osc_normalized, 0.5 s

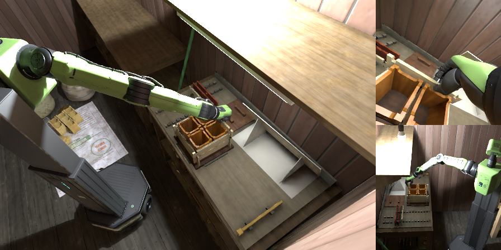R 251 -775 183, 11 -4 -99, 70 -71 11, 4, tips 14 37 124, 24 57 125, 6 56 124, -10 38 59. Base. Camera -434 -826 1054, 57 20 -80, 23 -97 -8

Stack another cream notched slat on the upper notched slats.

[-0.005, 0.009, -0.065, -0.047, -0.048, -0.002, 1.00, -0.002, -0.012, 0.001, 0.000, 0.000, 0.000, 0.000, 0.000, 0.000, 0.000, 0.000, 0.000, 0.000, 0.000, 0.000]
